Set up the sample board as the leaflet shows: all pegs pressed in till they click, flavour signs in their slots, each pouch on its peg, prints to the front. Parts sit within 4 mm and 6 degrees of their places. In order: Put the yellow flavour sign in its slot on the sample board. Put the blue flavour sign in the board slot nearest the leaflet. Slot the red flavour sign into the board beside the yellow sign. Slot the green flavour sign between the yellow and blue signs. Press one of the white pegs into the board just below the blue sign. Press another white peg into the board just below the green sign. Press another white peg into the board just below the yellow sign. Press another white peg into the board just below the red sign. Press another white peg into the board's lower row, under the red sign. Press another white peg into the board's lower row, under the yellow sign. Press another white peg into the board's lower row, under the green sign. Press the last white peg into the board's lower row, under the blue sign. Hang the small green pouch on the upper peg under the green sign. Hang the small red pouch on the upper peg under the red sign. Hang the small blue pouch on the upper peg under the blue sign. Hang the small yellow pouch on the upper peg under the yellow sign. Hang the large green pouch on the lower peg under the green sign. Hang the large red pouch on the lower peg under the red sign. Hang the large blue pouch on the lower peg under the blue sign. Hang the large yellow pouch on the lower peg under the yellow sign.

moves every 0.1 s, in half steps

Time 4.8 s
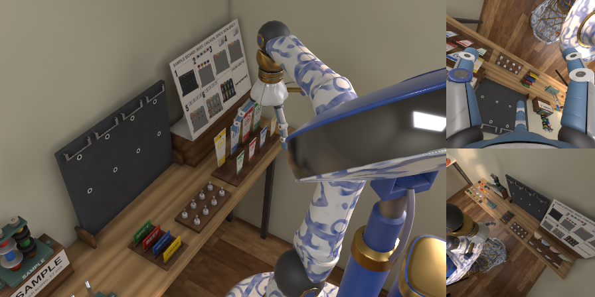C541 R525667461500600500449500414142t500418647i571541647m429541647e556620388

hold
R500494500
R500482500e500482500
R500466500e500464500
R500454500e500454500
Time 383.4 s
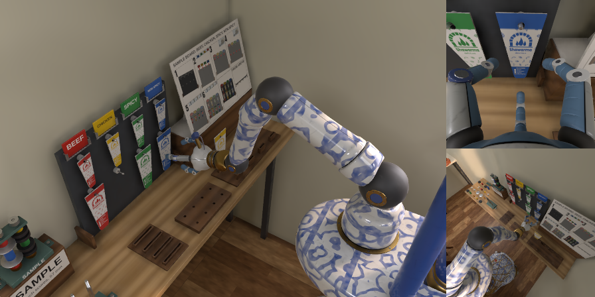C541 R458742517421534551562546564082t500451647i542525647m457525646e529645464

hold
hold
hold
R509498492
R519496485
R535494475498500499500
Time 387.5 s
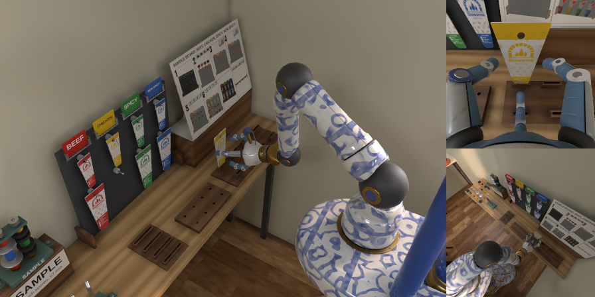C541 R501746526422538550563546562082t500450647i542525647m457525646e543643478

R492500506
R492500506
R492502506
R492502506
R492502506
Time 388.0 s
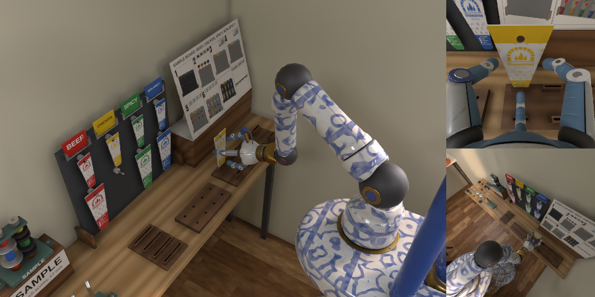C541 R499747528422538550563546562082t500450647i542525647m457525646e543643478

R490500505
R490500505
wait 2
R500500500
hold
Rt500503500i498498500m503499501
Rt500505500i496497500m504497501
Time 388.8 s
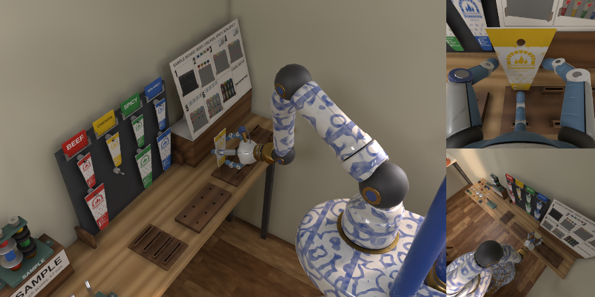C541 R497747529422538550563546562080t500452647i542525647m458524647e542644478

R501500503
Rt500505500i496497500m504497500
Rt500502499i498499499m502499499
Rt500504499i496498499m505498499
Rt500501500i499499500m501500500
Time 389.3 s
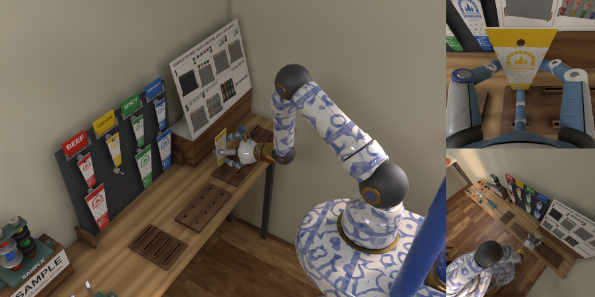C541 R497747529422538550563546562069t500457646i537522646m464521646e542644478

Rt500503500i496498500m504498500
hold
Rt500504500i496497500
Rm502499499
Rm501499500
Ri498497499
Rt500502499m499501500
Ri499498499
Ri499498500
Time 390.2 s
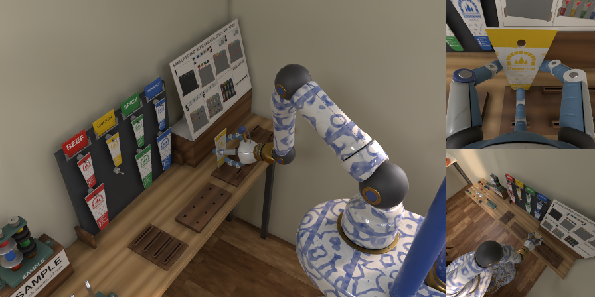C541 R497747529422538550563546562066t500458646i537522646m467520646e542644478

Rt500502500m499501500
Ri498497500m500499500
R500498500t500503500i496496500m501499500
R500494500i496497500
R500490500i497497499
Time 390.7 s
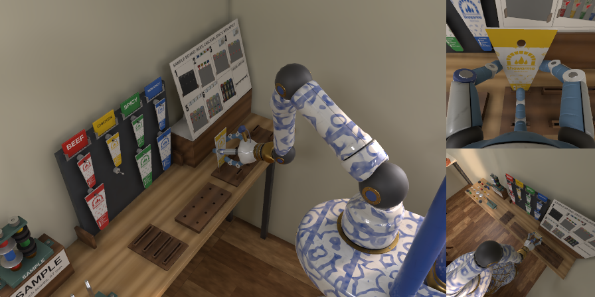C541 R497746529422538550563546562065t500458647i536522647m467519646e542644478

R500486500t500502499i498498499m499501500
R500482500e499486489
R500476500t500501500i499498500
R498472499
R500470500t500503500i498497500m501500500
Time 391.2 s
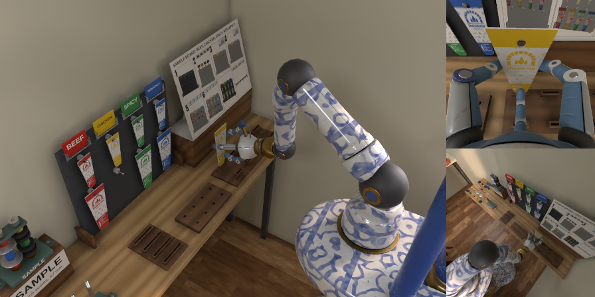C541 R497741529422538550563546562066t500458647i536522647m466520646e543639475

R500472500i497496499m501499500
R498474499
R490478486502500501500i498497499
R477480472t500502500i499497500m499500500
R468484456501500503500i499498500
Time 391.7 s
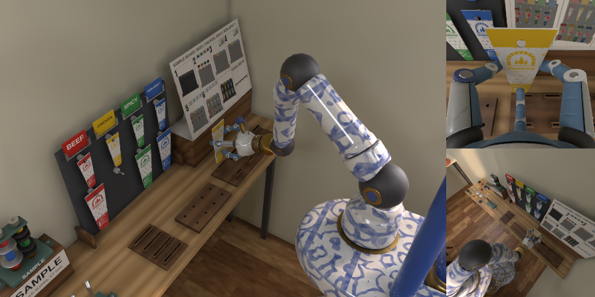C541 R494735525422538550563546563066t500458647i537522646m466519646e544633472

R464488449503500503500m499501500e475490467
R460492446
R458494447t500501499
R458498447
R456502446t500501500i499498500
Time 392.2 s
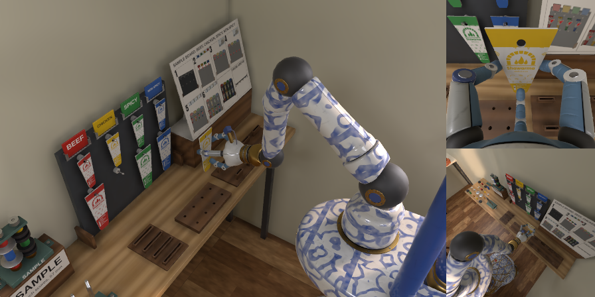C541 R483733511422536551562546563067t500458646i537522646m466520646e539631463

R454502446t500503500i497497500m501500500e472502464
R454502446i496496500m502499500
R454504446t500504499
R456504446t500503499i497497499m501499500
R455504448m499500500
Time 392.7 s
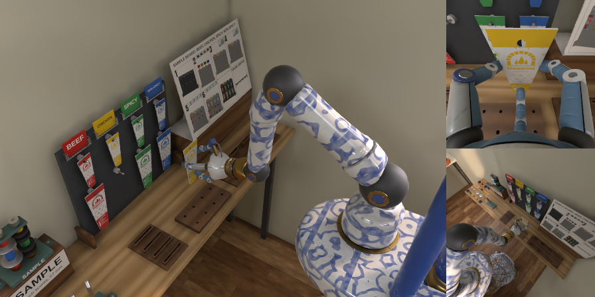C541 R471734496422536551562546563065t500459646i536522647m467519646e532631454

R455504448t500502500i498498499
R455504448t500501500i499498500e477506461
R456502446m499501500
R455502448
R455504450
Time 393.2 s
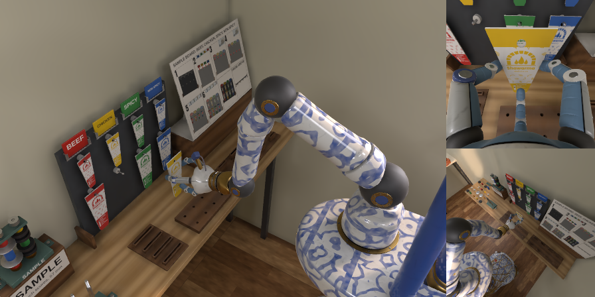C541 R460735483422536551562546563066t500458647i537522647m466520646e527633445

R450508453
R449512457t500502500
R445516462
R443518469
R442524478
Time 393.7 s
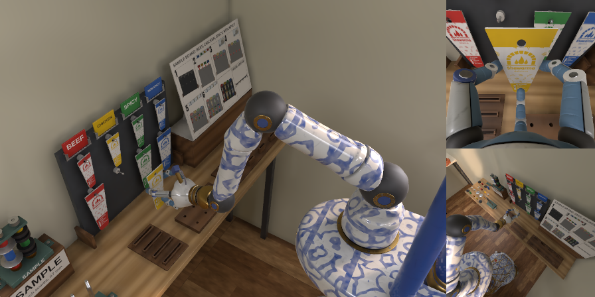C541 R445739473422536551562546563066t500458647i537522647m466520646e521639438

R441526481
R439526487e476542482
R439522495t500501500
R446514506
R453506517
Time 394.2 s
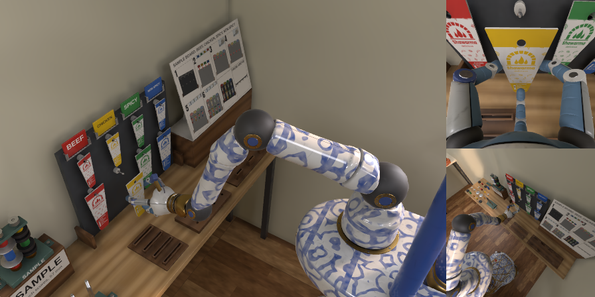C541 R430745471422536551562546563066t500458647i537522647m466520646e515649435

R467502519m499500501
R478500516
R489500509
hold
hold
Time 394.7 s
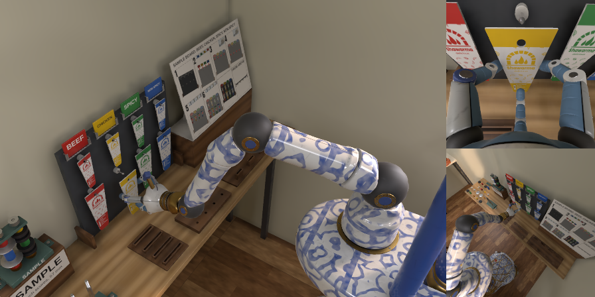C541 R425745474422536551562546563067t500458647i537522647m465520647e515652436

R502498501i499498500
hold
hold
R499498502
R497494501
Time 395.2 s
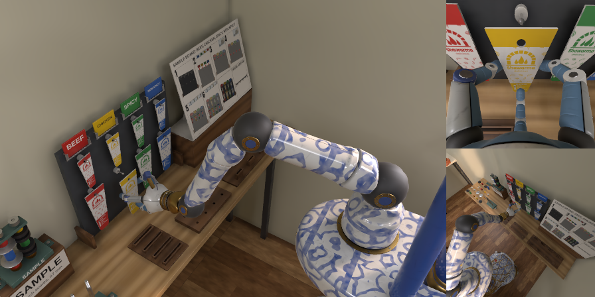C541 R425745474422536551562546563067t500458647i537522647m465520647e515652436

R497490503
R497490503
R497490503
R495490503
R495490503
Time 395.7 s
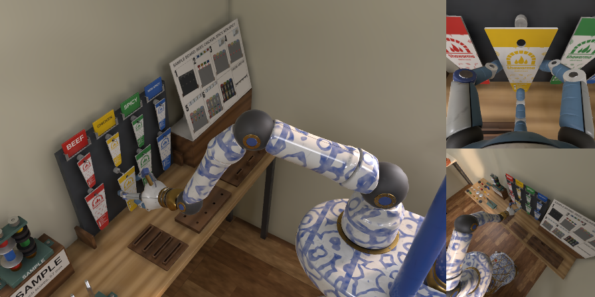C541 R424742475422536551562546563067t500458647i537522647m465520647e515650436

R495492503
R494494505
R492496506
R492498506
R492500506
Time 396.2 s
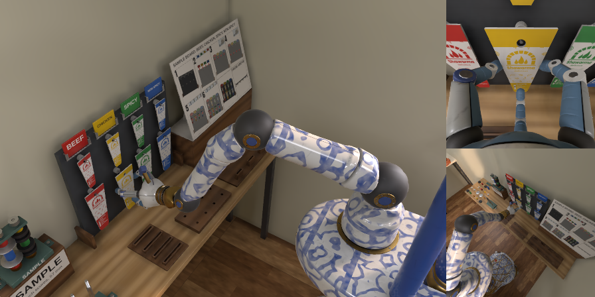C541 R422741476422536551562546563067t500458647i537522647m465520647e515650437

R492500506
R490500505498500499500
R491498503
R492498504
R494500506
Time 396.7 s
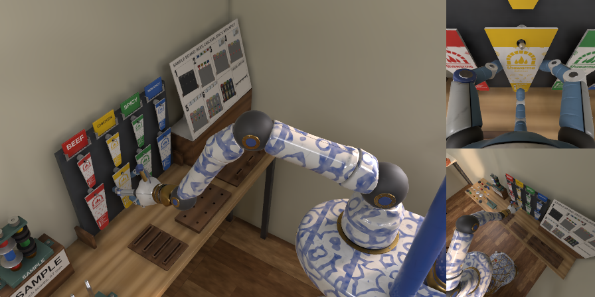C541 R420741477422537550562546563067t500458647i537522647m465520647e515651437

R494504506
R497504503
hold
R500500500
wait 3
R500500500
hold
hold
R500500500
hold
hold
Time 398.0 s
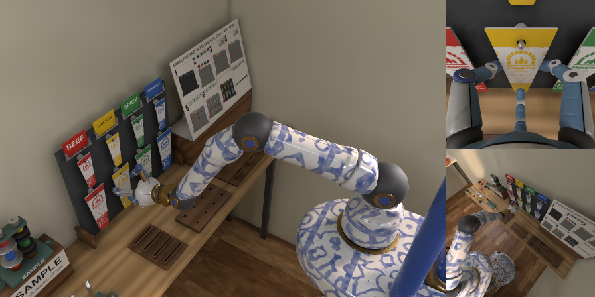C541 R419742478422537550562546563067t500458647i537522647m465520647e515653438

Rt500501500i499499500
Rt500499500i500500501
Ri501501500m499501500
Rt500498500i502501500m498501500
Rt500497500i502501499m497502500
Rt500497500i503501500m497502500
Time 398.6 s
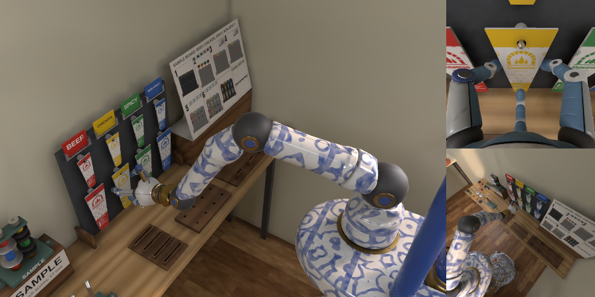C541 R419742478422537550562546563072t500456647i539523647m463521647e515653438

Rt500494500i505502500m493504500
Ri504502500
hold
hold
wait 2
R503500499
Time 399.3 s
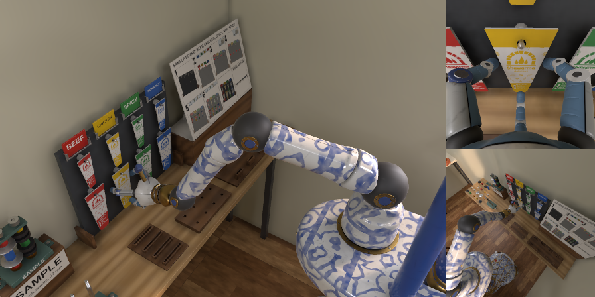C541 R419742478422537550562546563083t500450647i543525647m457525647e515653438

R508498496
R514498490
R521500486
R527500481
R532500479
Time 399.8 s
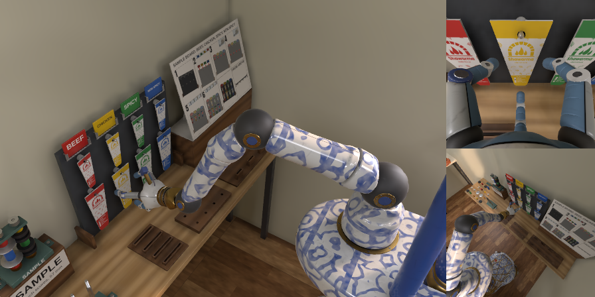C541 R424742474422537550562546563083t500450647i543525647m457525647e515650437

R532500479e503482484
R529498482
R521500488
R510500495
hold
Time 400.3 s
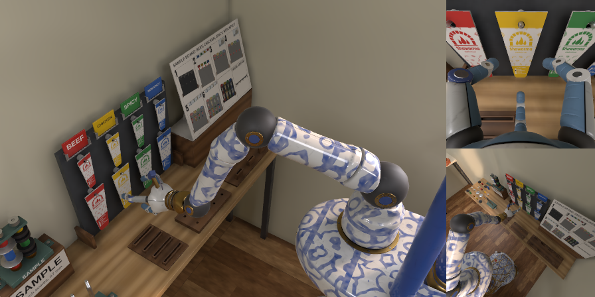C541 R430742471422537550562546563083t500450647i543525647m457525647e516647435

hold
R500500500
R505498497t500496500i503502500m497502500
R515496492
R526490483t500495500i504502500m495503500
R539488475t500495500i505503500m495503500
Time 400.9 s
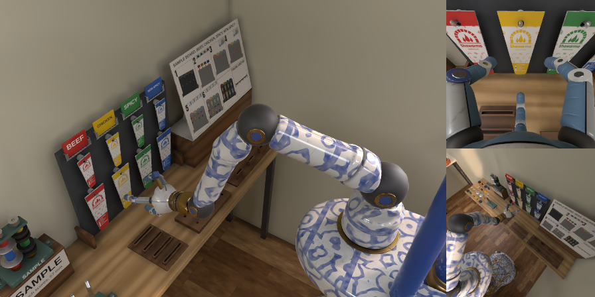C541 R434741469422537550562546563091t500446647i546527647m453527647e517645434

R549482469t500495500m495503500
R560476471t500493500i506504500m494503500
R566468477t500496500i504502500m496502500
R569462486t500493500i507504500m493504500
R569460492t500497500i503502500m497502500
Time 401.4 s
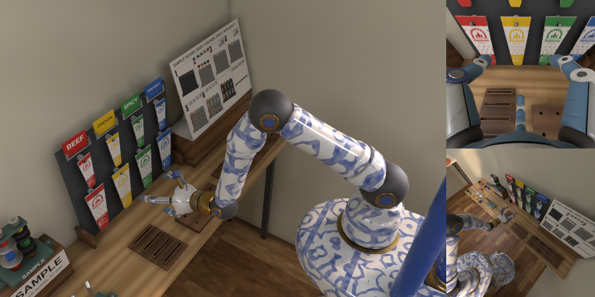C541 R450733463422537550562546563109t500437647i554531647m446531647e523634432

R569458494t500492500i507504500m493504500
R568456496t500497499i503501499m498501499
R568456496t500493499i507504499m494504499
R564458497t500498500i503501500m498501500e542454488
R558464497t500493500i507504500m493504500
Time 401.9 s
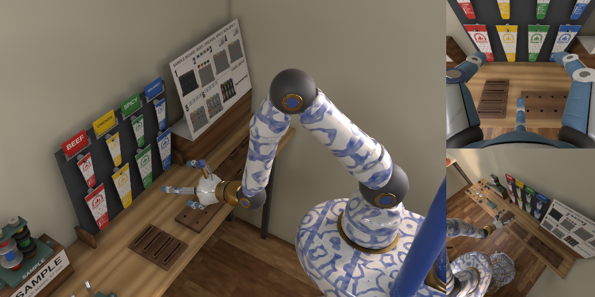C541 R468722461422537550562546563124t500430647i561535647m440535647e533620431

R547470498t500498500i501501500m498501500
R535478501t500494500i505503500m494503500
R521486500t500493501i508505500m492505500
hold
Rt500494500
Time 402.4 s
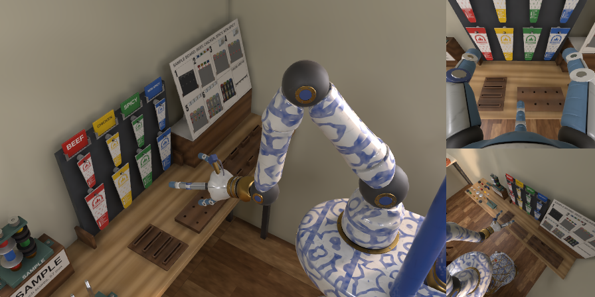C541 R474718461422537550562546563142t500420647i571541647m429541647e539615430

R500500500
hold
hold
hold
hold
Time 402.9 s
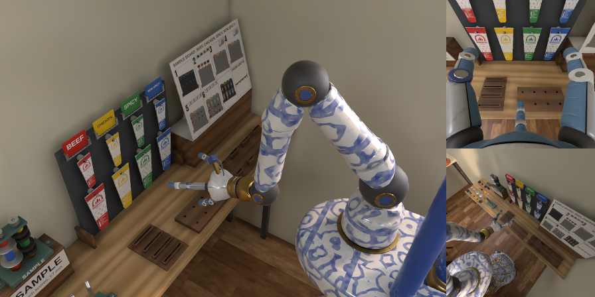C541 R474718461422537550562546563142t500418647i572541647m429541647e539615430

hold
hold
hold
hold
hold
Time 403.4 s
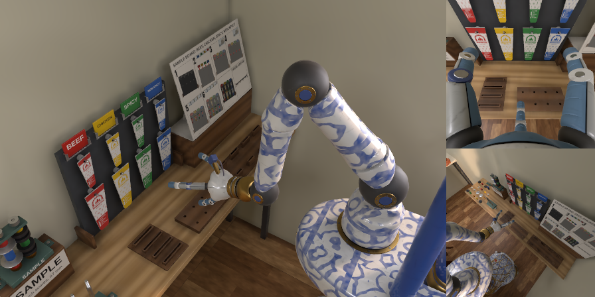C541 R474718461422537550562546563142t500418647i572541647m429541647e539615430

done
